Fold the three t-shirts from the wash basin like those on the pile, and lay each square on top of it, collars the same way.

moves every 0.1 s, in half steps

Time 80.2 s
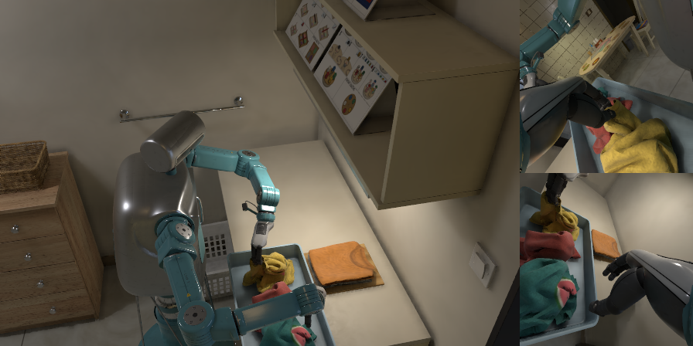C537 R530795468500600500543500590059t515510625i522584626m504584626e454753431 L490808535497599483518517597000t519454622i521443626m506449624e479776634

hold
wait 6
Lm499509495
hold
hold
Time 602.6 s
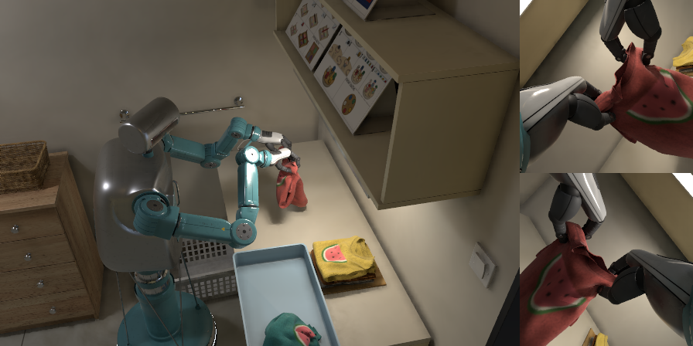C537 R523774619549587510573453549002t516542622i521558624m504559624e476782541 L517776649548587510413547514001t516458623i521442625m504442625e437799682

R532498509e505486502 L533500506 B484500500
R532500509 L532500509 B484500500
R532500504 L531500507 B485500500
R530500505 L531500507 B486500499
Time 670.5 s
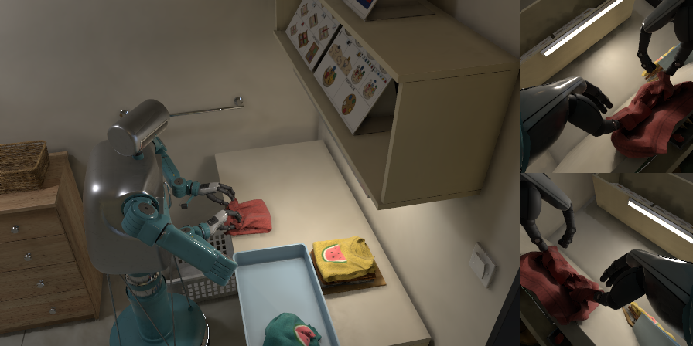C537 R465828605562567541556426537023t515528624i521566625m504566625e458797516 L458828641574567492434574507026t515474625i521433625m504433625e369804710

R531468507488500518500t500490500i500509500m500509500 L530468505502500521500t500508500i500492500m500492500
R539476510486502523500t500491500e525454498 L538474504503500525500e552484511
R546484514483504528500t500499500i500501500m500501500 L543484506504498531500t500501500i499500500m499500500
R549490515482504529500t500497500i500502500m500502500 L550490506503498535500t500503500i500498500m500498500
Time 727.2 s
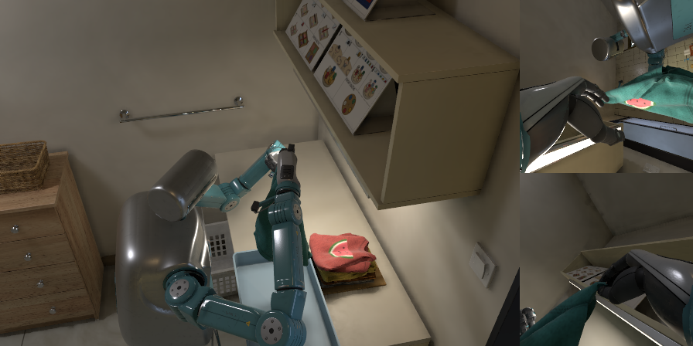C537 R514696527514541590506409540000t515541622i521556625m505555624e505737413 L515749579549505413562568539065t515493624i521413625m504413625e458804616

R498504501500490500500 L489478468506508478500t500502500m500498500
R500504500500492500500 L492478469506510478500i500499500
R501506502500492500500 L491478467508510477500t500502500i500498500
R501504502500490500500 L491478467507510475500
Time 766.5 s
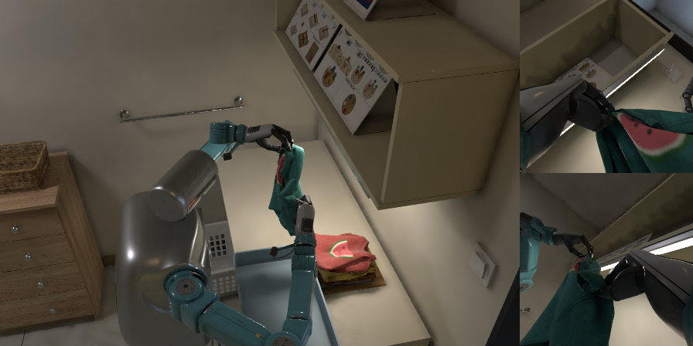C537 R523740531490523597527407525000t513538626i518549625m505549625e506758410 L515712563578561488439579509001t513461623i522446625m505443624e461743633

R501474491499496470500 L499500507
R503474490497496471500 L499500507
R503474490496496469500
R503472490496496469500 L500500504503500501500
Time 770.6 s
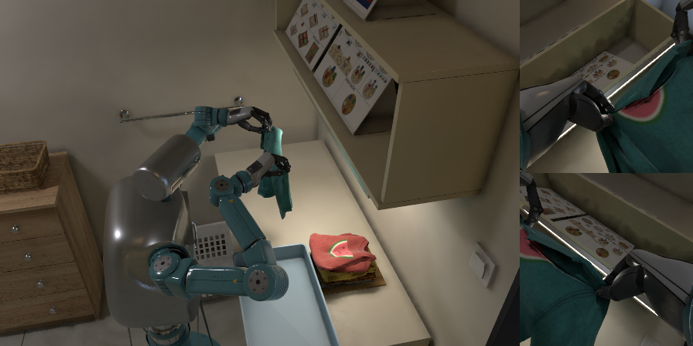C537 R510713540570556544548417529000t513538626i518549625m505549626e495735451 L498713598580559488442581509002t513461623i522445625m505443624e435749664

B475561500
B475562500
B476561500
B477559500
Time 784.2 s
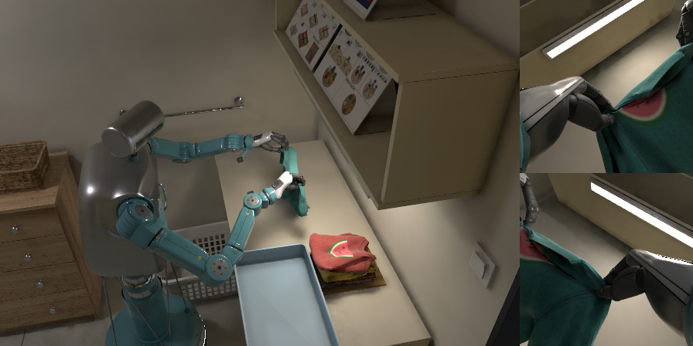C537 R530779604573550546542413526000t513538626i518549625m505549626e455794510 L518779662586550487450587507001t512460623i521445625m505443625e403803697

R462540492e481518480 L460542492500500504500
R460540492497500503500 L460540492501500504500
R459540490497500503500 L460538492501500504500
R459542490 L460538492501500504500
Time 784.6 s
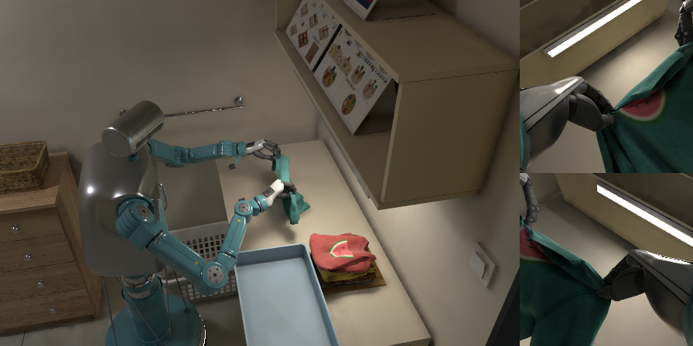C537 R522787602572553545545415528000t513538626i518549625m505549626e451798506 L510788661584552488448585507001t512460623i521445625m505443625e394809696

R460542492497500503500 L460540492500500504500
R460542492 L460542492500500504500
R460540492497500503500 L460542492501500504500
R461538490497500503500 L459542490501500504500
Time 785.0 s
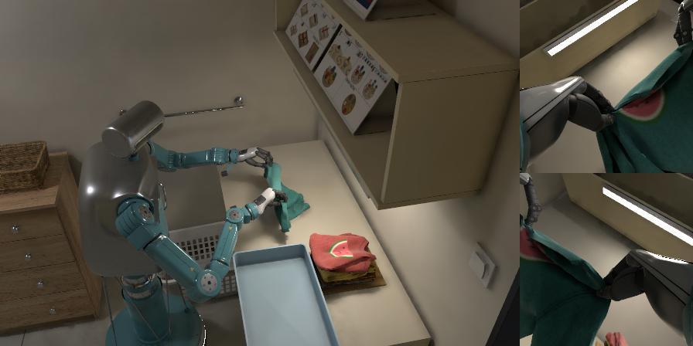C537 R512797600571555544547417529000t513538626i518549625m505549626e445804504 L500797659583555488445583508001t512460623i521445625m505443625e385813695

R461538490497500503500 L460540492500500504500
R460540492498500505500e476514484 L462538492500500504500
R460540492 L465540493501500504500
R459540490499500503500 L463540493501500504500
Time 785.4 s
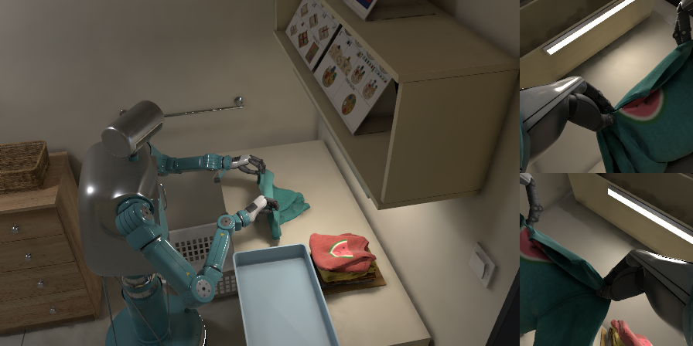C537 R504805598569557544549418530000t513538626i518549625m505549626e440807500 L492806657581557488443582508001t512460623i521445625m505443625e376817693

R459540490497500503500 L463540493500500504500
R464536491497500503500 L462536492500500504500
R466534490497500503500 L464536491501500504500
R466534490497500503500 L464536491501500504500
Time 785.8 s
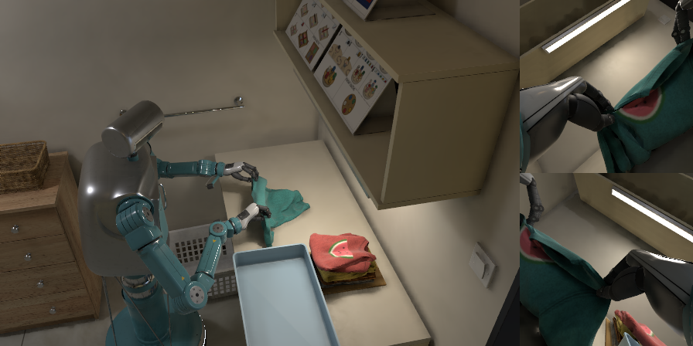C537 R497812597568560543551420531000t513538626i518549625m505549626e433811498 L485813655579559488441580508001t513460623i521445625m505443624e367819690

R464532491e479506485 L465534493501500504500
R464534491497500503500 L465534495500500504500
R467534492498500505500 L465534495500500504500
R465534493 L465532493501500504500
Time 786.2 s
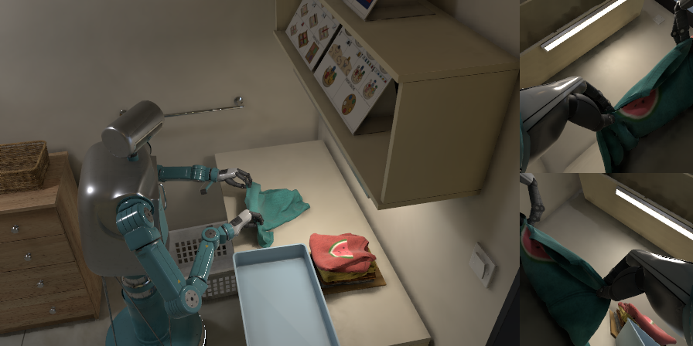C537 R489820595566562542553422533000t513538626i518549625m505549626e428813495 L477821654578562488439579509001t513460623i521445625m505443624e358820687

R464534491499500503500 L465532493501500504500
R462534492497500503500 L464532491500500504500
R463532493497500503500 L464532491500500504500
R465530493497500503500 L467530492502500506500
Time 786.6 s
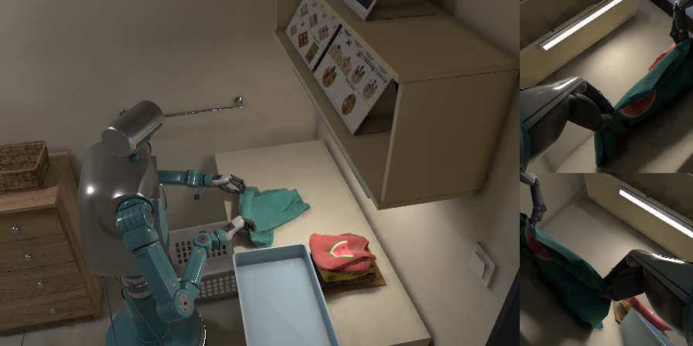C537 R482826593565564541554423534000t513538626i518549625m505549626e422815493 L470827652576564488437577509001t513461623i521445625m505443624e350821683

R464528491496500506500 L467530492502500506500
R466526490496500506500 L465530493500500506500
R467528492496500506500 L463528493500500506500
R467528492496500506500e485500491 L465528493500500506500
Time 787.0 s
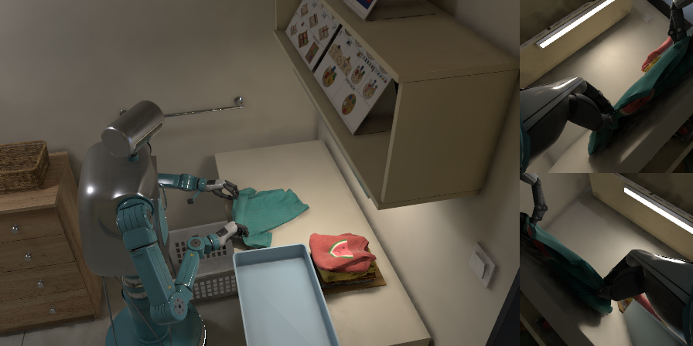C537 R473833592562568539558427536000t513538626i518549625m505549626e417816492 L462834650573567489433574510001t513461623i521445624m505443624e342820680

R467526494 L467526494500498506500
R479516496499500503500 L480516497
L491506499501500502500
hold
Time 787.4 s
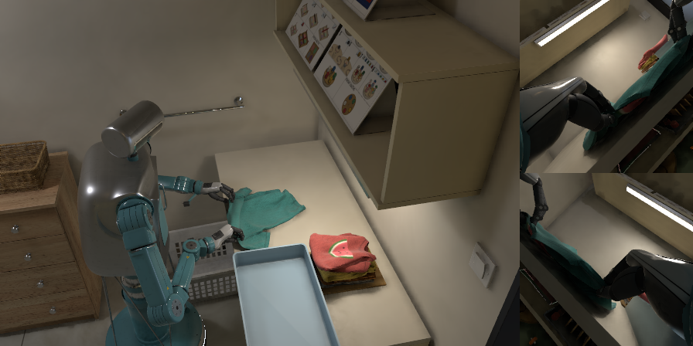C537 R470836591561569539559428536000t513538626i518549625m505549626e415817491 L458837649571569489432572510001t513461623i521445624m505443624e338819677

hold
hold
L501502504
L502504506t504490497i500505498m500502499
L500504511500502500500t503501500i500497500m500497500
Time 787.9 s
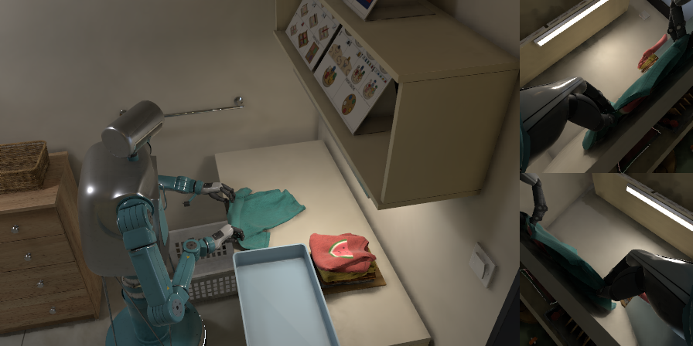C537 R470836591561569539559428536000t513538626i518549625m505549626e415817491 L458837650571569489432572510002t513461623i521445625m505443624e338819678

L497502514500504500500t502509501i500492501m499493501
L498502516500506500500t501511501i500491501m499493501
L500502515500508500500
L500504515500508500500t500504500
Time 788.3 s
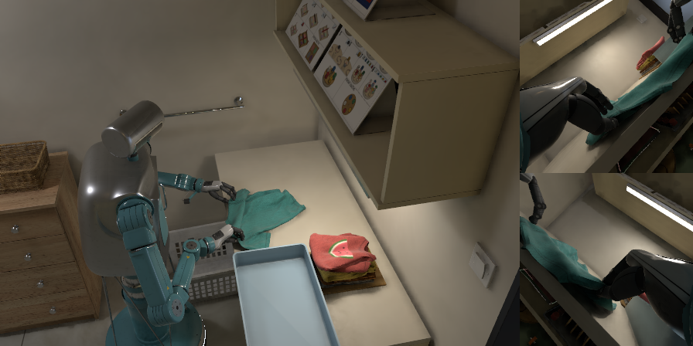C537 R470836591561569539559428536000t513538626i518549625m505549626e415817490 L458838653571569486432572513020t515471624i521436626m504436625e339816683

R498500501498500501500 L500502515500506500500
L500502515500506500500
R500500500 L502500514500506500500
L502500516500506500500
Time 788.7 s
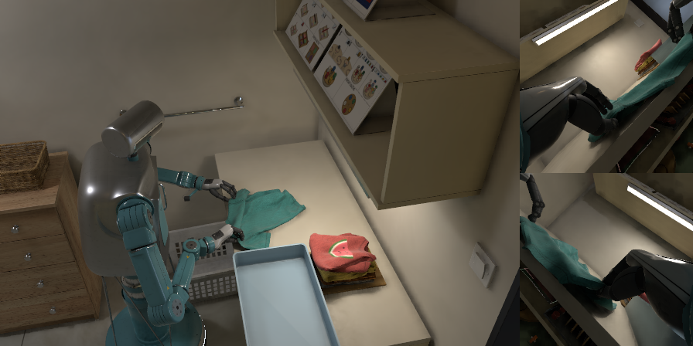C537 R470836591561570538559428537000t513538626i518549625m505549626e415817491 L458838656570569483433572516020t515471624i521435626m504435626e340813688

L502500516500506500500
L502502516500506500500
L502502516500506500500
hold
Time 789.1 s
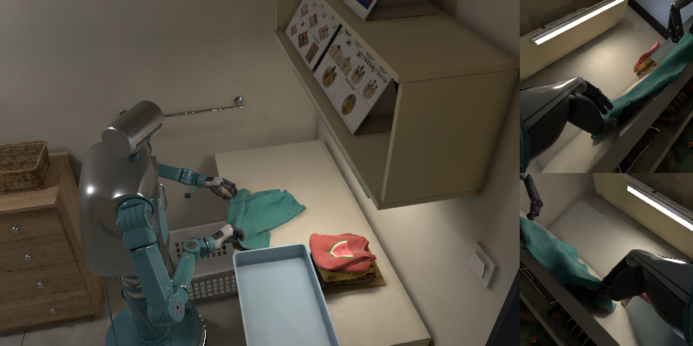C537 R470836591561570538559428537000t513538626i518549625m505549626e415817491 L458838659569569480434572519020t515471624i521435626m504435626e341810693

L501500504
hold
L500500500
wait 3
L499502498
hold
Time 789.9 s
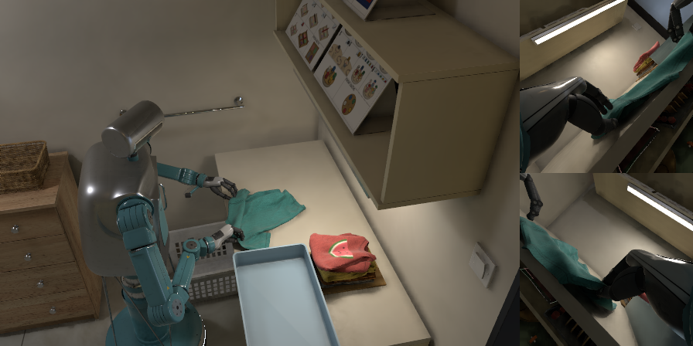C537 R470836591561570538559428537000t513538626i518549625m505549626e415816491 L458838659569569480433572519020t515471624i521435626m504435626e342810694

L501500497
hold
L500500500
hold
L499496498502500506500t500501501i500499500m500499500
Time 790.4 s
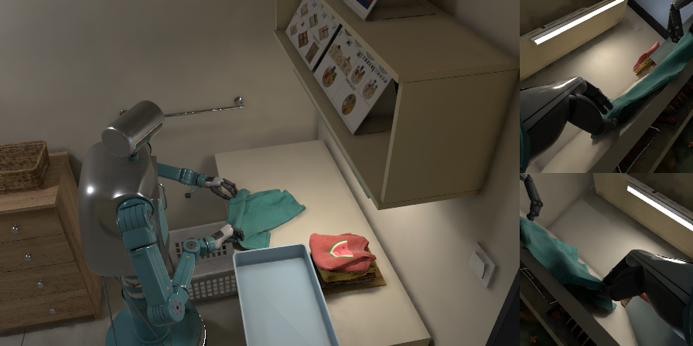C537 R470836591561570538559428537000t513538626i518549625m505549626e415817491 L458838659569569480433572519020t515471624i521435626m504435626e342810694

L500490494505498517500
L500484489506496526500t500502500i500498500m500498500
L497484488508496529500
L495488487509494529500
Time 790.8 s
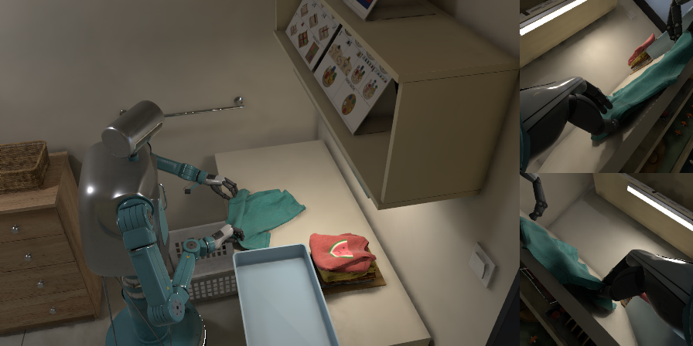C537 R470836591561570538559428537000t513538626i518549625m505549626e415817491 L458836658560578484424562520023t515472625i521434626m504434626e347804703

L495492487508494529500
L495496487505494528500
L497498488507494527500e549488521
L497502488507494527500
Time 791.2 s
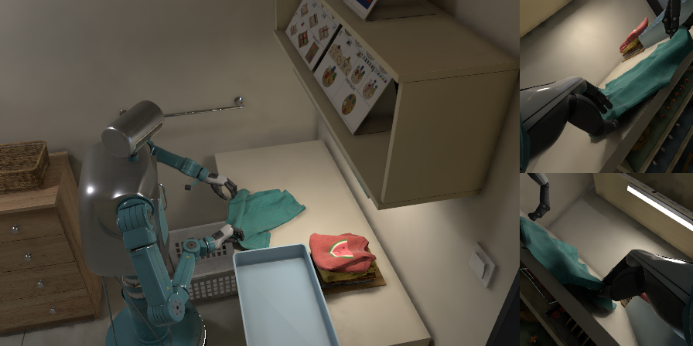C537 R470836591561570538559428537000t513538626i518549625m505549626e415816491 L456836655541591491411542519025t515473624i521433626m504433626e356801708

L497504488507494527500
L496506489506496526500
L496508491503498518500
L497512493501500513500
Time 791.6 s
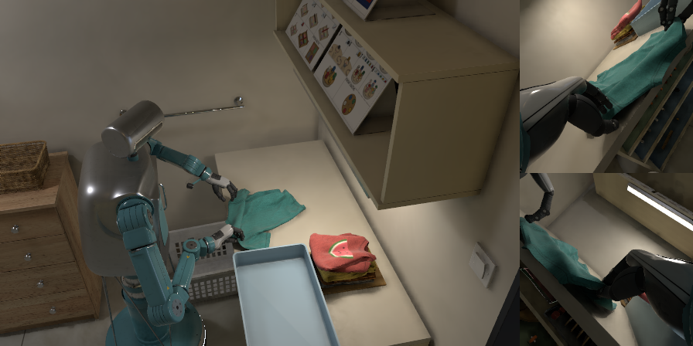C537 R470836591561570538559428537000t513538626i518549625m505549626e415816491 L455837653525597496405525517025t515473624i521433626m504433626e365802708

L497514493502500510500
L500510494
L501506497501500504500
hold
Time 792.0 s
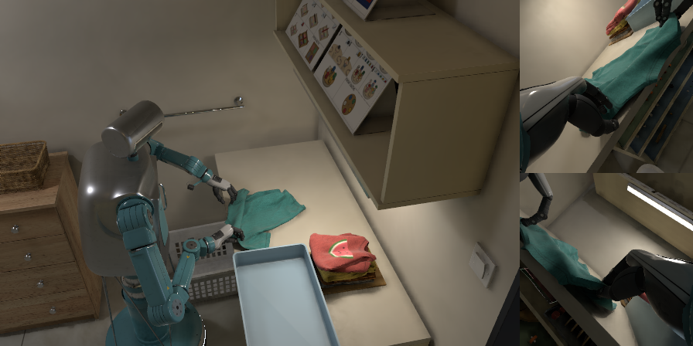C537 R470836591561570538559428537000t513538626i518549625m505549626e415816491 L454839652520598497404520518025t515473624i521433626m504433626e367804707

hold
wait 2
L500502500
L500504500
L500504500
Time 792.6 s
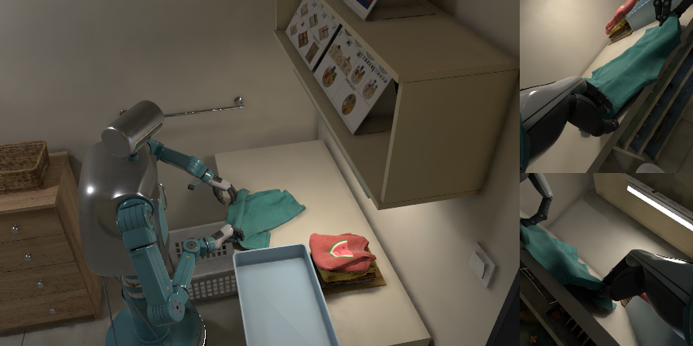C537 R470836591561570538559428537000t513538626i518549625m505549626e415816491 L454840652520598497404520518025t515473624i521433626m504433626e367804707

L500504500
L500504500
L502504499t500498500i500502500m500501500
L504502499t501493499i500505499m501503499
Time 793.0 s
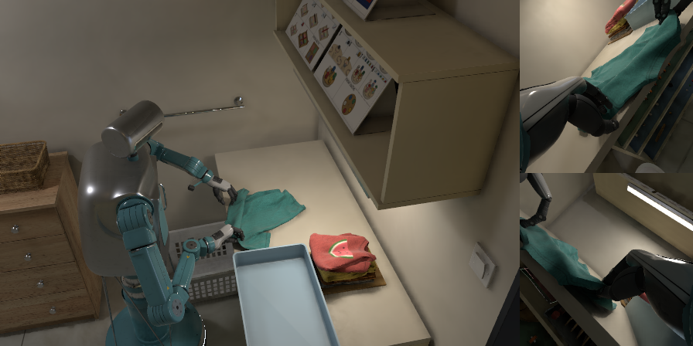C537 R470836591561570538559428537000t513538626i518549625m505549626e415816491 L454841652520598497404520518024t515473624i521433626m504433626e367804706

L506502500t500496500i500505500m500505500
Lt500496499i500503499m500502499
L504500499t500501500i500501500m500501500
L504498499
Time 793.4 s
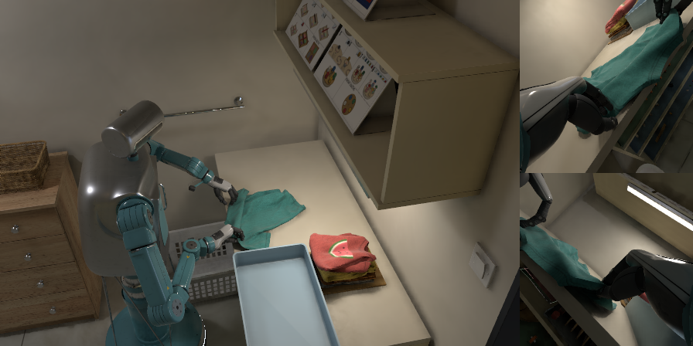C537 R470836591561570538559428537000t513538626i518549625m505549626e415816491 L455841652520598497404520518015t515468624i521438625m504437625e367805706

L504498500t500497500i500503500m500502500
L504500500t500501500i500501500m500501500
L504500499t500497500i500504500m500504500
L504500499t500498501i500504501m500504501
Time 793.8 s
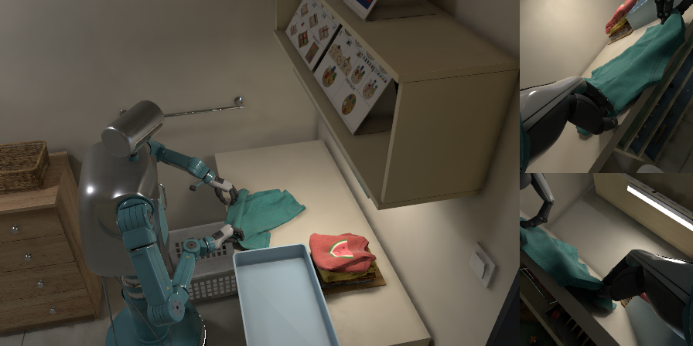C537 R470836591561570538559428537000t513538626i518549625m505549626e415816491 L456841652520598497404520518014t515468624i521440625m504438625e368805706

L504498500i500504500m500504500
Lt500497500i500505500m500505500
L500500500t500495500i500506500m500505500
Lt500495500i500505500m500505500
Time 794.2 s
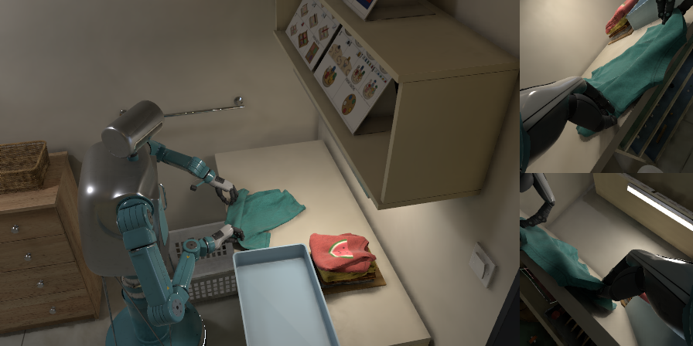C537 R470836591561570538559428537000t513538626i518549625m505549626e415816491 L457840652520598497404520518006t515465624i521445626m504443625e369806705

Lt500496500i500506499m500505500
L500502500t500495500i500506499m500505500
L500504500t500495500m500505500
L502504499t500494500m500505500
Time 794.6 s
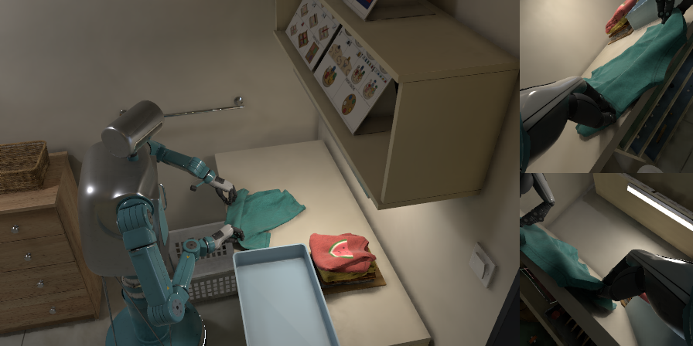C537 R470836591561570538559428537000t513538626i518549625m505549626e415816491 L457841652520598497404520518000t515461625i521450625m504450626e369806705

Lt500493499
Li500503499m500501499
Lt501488496i499508497m500503498
Lt502482493i498512495m501505497
Lt502479492i498514494m501507497
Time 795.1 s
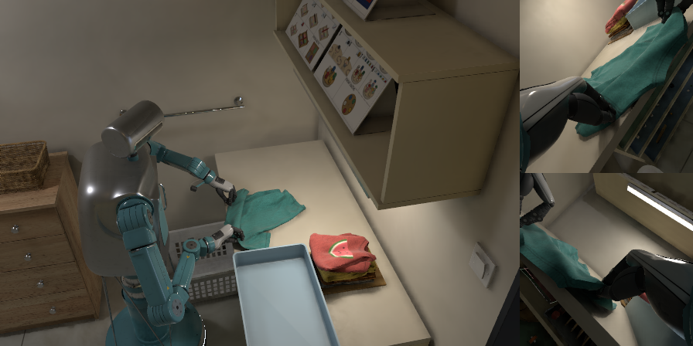C537 R470836591561570538559428537000t513538626i518549625m505549626e415816491 L457841652520598497404520518000t514458625i521451625m504453625e369806705

Lm501506497
L500496500499500496500t503481492
L498492501497500493500
L498488501498500490500
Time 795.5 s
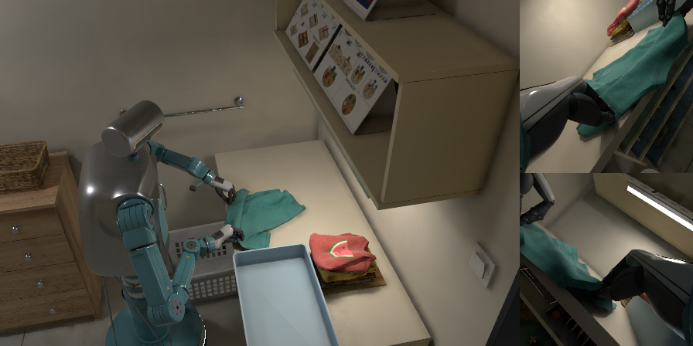C537 R470836591561570538559428537000t513538626i518549625m505549626e415816491 L457840651522597496404523517000t513459625i517451625m505453625e367806705

L499488503498500490500
L501488502498500490500
L500488500498500490500
L500488500497500488500
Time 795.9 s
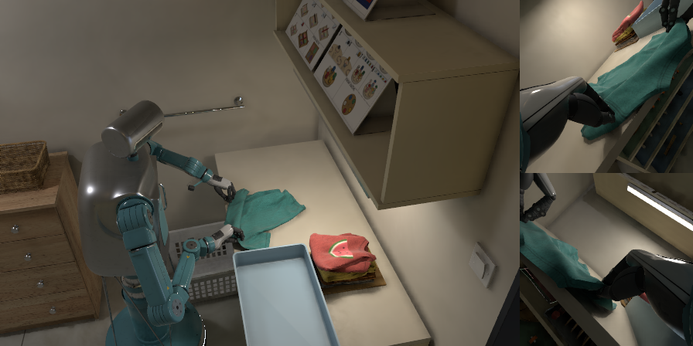C537 R470836591561570538559428537000t513538626i518549625m505549626e415816491 L457838652529595495406530517000t513459625i517451625m505453625e364805706

L499490503496500491500t502497499i504498500m500496500
L499494503498500494500
Lt502496499i503500500m500497500
Lt502488496i500505498m500501499
Lt502487496m500503499
Lt502488496m500502499
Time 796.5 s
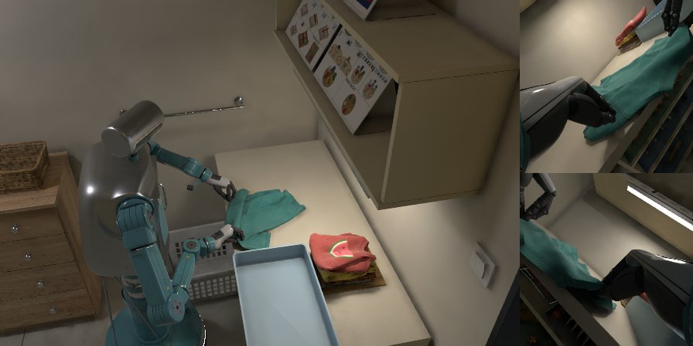C537 R470836591561570538559428537000t513538626i518549625m505549626e415816491 L457836652534594493408534517000t513459625i521452625m504451625e362804706

Li500503499
Lt503490497
hold
L501500502
Lt502491498i499503499
hold
Lt502491497
Lt502492498i500503499m500501500
Lt502493498
Lt502492497i500504498
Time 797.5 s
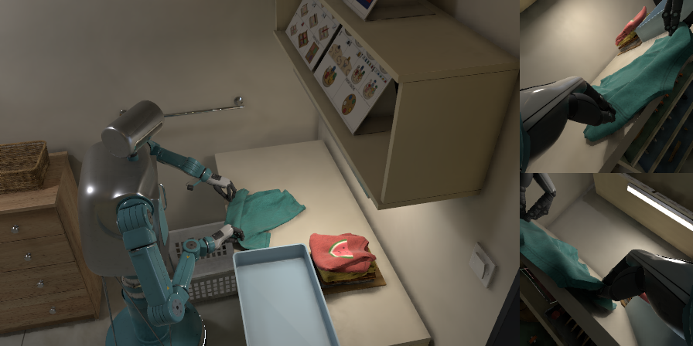C537 R470836591561570538559428537000t513538626i518549625m505549626e415816491 L457836652534594493408534517000t514458625i521450626m504450625e362804706

Lt502495498i500502499m500501499
Lt502494498
Lt502494498
Lt502493498i499502499
Lt502492498
Lt502491498m500502500
Lt503489496i500504498m500502499
Lt503491497i500503499
Lt502494498i500501499m500501499
Lt502493498
